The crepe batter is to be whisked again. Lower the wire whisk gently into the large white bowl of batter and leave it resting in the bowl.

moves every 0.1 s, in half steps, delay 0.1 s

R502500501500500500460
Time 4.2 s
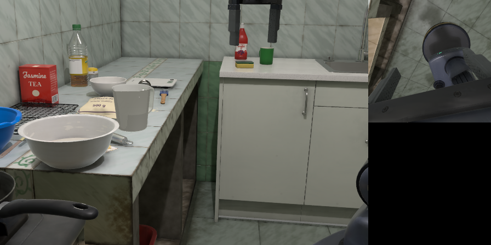C516 R538526494500600500579500561110e604496450

R493504505502500501460
R480510515501498503460
R458520526504496506460
R439532539506496510460
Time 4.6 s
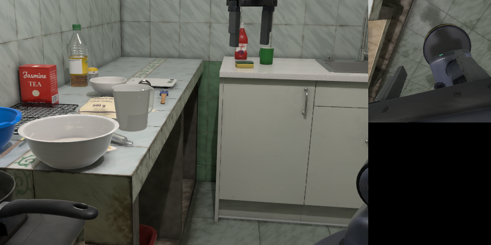C516 R533528497498600502579501562077e601496452

R424540547507494512465
R417546551509492513500
R419546552510492516500
R417548551512490517500
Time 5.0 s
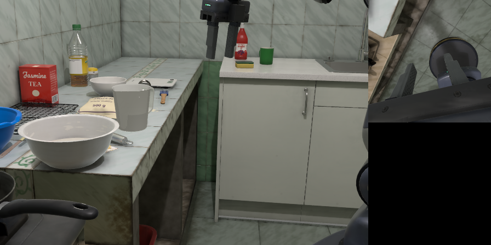C516 R516538507488599507575504566042e592497458

R420550550512490517500
R420552550511490519500
R420554550511492519500
R418556549511492519500
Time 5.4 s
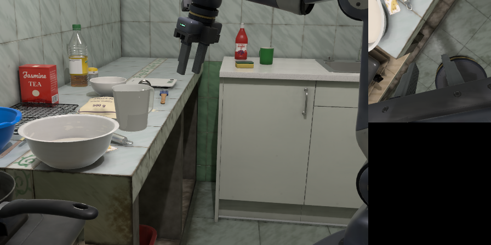C516 R498550518475596514569507572042e583500464

R421554548512490517500
R423556549512490517500
R422560547512490517500
R425558544512492517500
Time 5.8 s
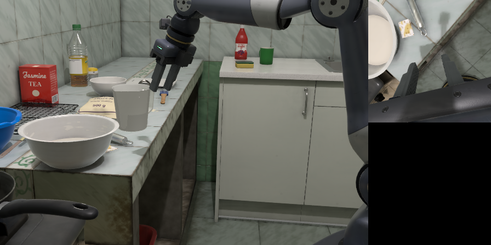C516 R480562529463591519563509577042e572504471

R429560541510492516500
R437560538508494515500
R446558534506496510500
R456552526504498506500
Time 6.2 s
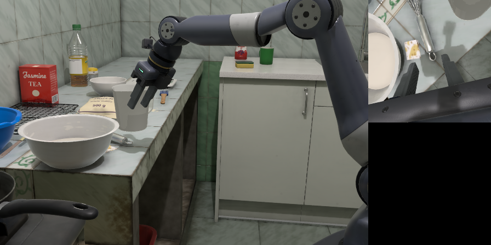C516 R466576537454586522559510580042e562511478

R471538515
R482526509
R491514505
hold
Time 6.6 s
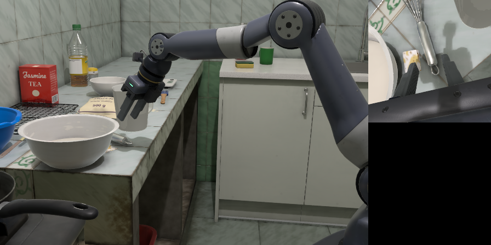C516 R461583540453585523558511581042e557515481

hold
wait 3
R504496500
hold
hold
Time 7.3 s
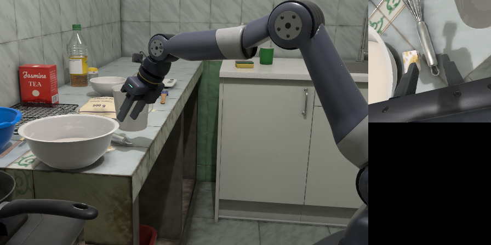C516 R461582540453585523558511581042e558514481

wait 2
R503500499
R496508503500498500500
R488518506
R480532510500498500500
R474542512500496500500
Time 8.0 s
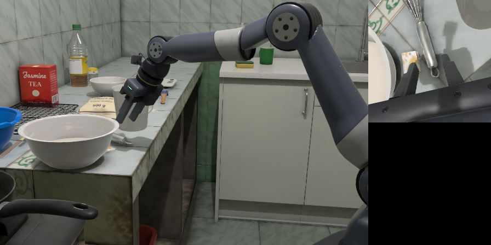C516 R459586540453585522558510581042e555517483

R474542512
R480536510502498501500
R483530507
R486524506
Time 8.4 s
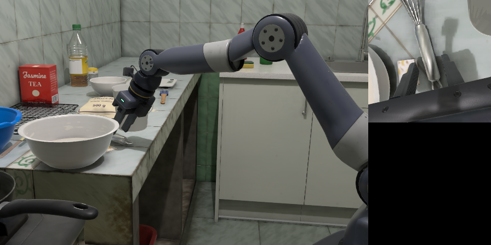C516 R453595543453585522556510582042e549523486

R491516505
R496510503
R500504500
hold
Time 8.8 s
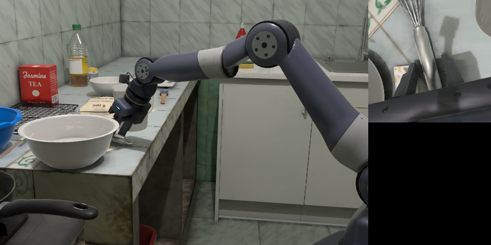C516 R451598544453585522556510582042e547525487

R503498499
R503496499500500500460
R503496499500500500460
R503498499499500502460
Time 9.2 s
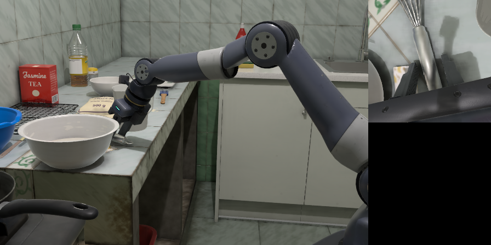C516 R451598544453585522556510582032e547525487

hold
R504498502500500500500
hold
R503498499
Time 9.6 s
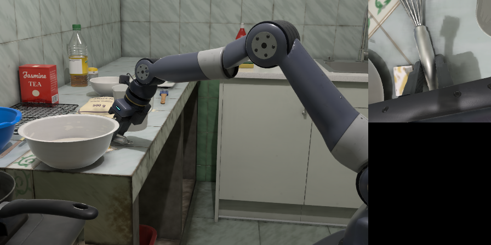C516 R451598544452585522556510582022e548525487

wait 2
R505482498
R509462495
R513436491
R515414483500498500500
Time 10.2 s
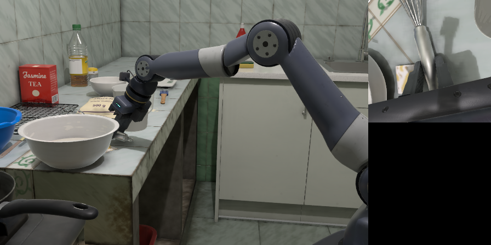C516 R452593543453585521556510582022e550522485

R512406470
R509406458500496500500
R509412444497496492500
R510418434494496486500
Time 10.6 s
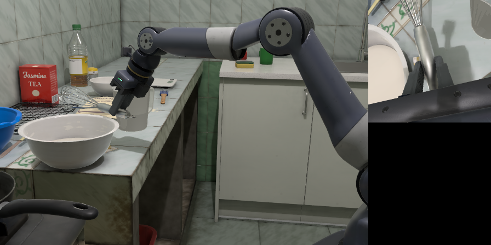C516 R454574536453586520554510584022e554516480

R512430421491496478500
R513438413489494472500
R513450404488494470500
R516464403488494470500
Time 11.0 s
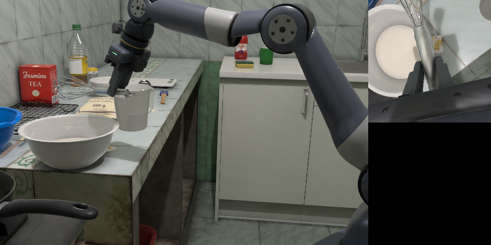C516 R456559519468594513552506585022e550517475

R518478398490494471500
R518494402491496473500
R517514415492498476500
R513530435492498480500
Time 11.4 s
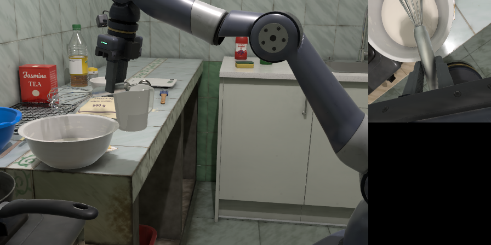C516 R459556497488599505550502586022e544521469

R512540457494498486500
R507540477495498491500
R505532489498500495500
R504520495499500497500
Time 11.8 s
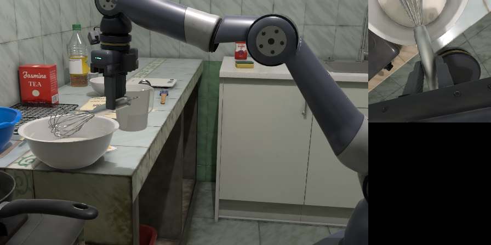C516 R461564489498600501549500587022e543521467

R504508497
hold
hold
hold
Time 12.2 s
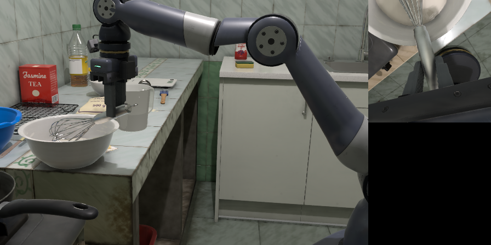C516 R461566489498600501549500587022e543521467

hold
hold
hold
R502500501
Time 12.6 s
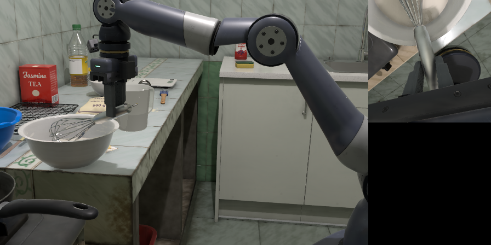C516 R461566489498600501549500587022e543521467

R498504504
R497508505
R498508504
R499506502
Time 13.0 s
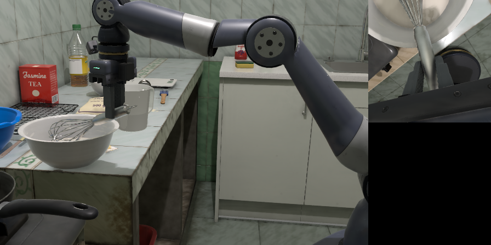C516 R460568490498600501549500587022e542522467

R497504501
R497506501
R499508502
R499508502
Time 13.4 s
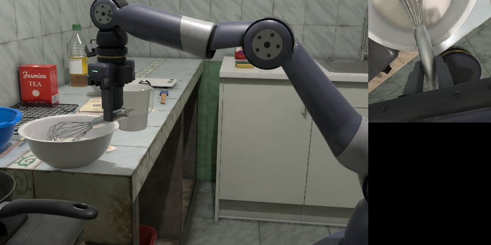C516 R459570490498600501549500587022e541523468

R499506502
R499506502
R499508502
R500508500
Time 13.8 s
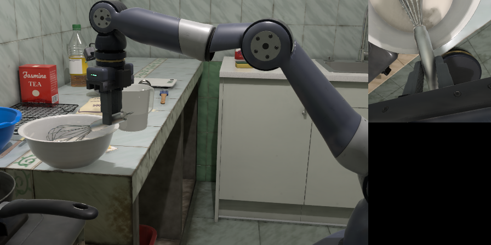C516 R459572490498600501549500587022e541523468

R502508501
R502506501
R502504501
R503502499
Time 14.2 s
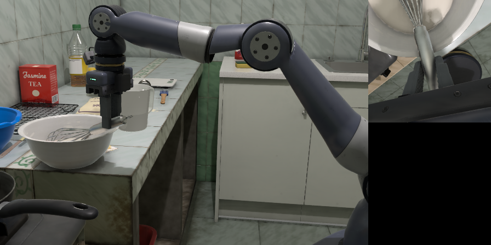C516 R458574491498600501549500587022e541523468

R504502500
R504502500
R502504501
R503504499
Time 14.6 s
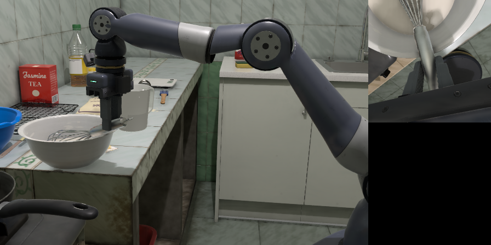C516 R458575491498600501549500587022e541523468

R503498499
hold
hold
hold
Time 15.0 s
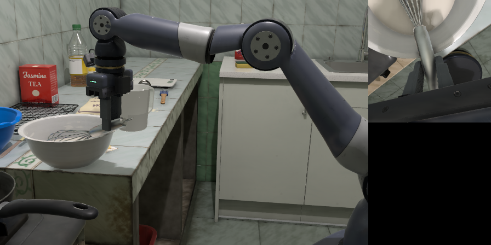C516 R458575491498600501550500587022e541523468

hold
hold
R503498499500500500520
hold
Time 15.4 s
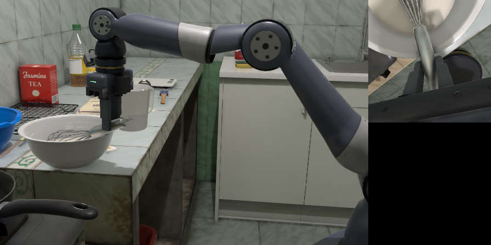C516 R458575491498600501549500587022e541523468

hold
hold
hold
hold
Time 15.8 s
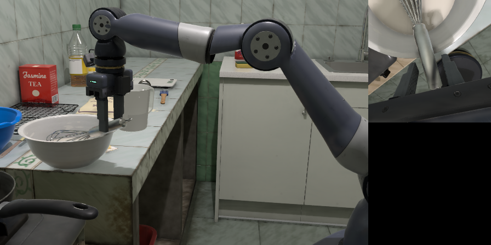C516 R458575490498600501549500587042e541523468

R504496502
R504486500
R505472498500500500540
R507452495500500500540
